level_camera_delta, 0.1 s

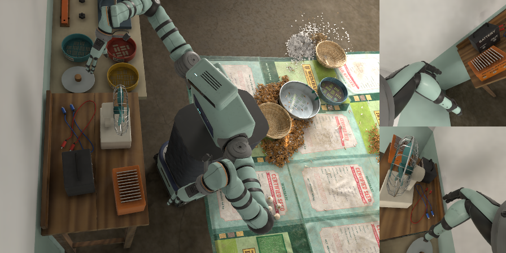R -138 1182 865, 1 100 1, -53 2 -85, 81, tips 13 -10 103, 18 89 104, 3 90 105. L 199 1126 316, 1 100 1, 89 -2 45, 61, tips 13 11 103, 13 -89 104, 5 -37 63. Base. Camera 1469, 18 87 45, 98 -20 0

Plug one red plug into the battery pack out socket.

R511494519498500501500t500500500i500500500m500500500 L512488519498500501499t500500500i500500500m500500500 B510499498
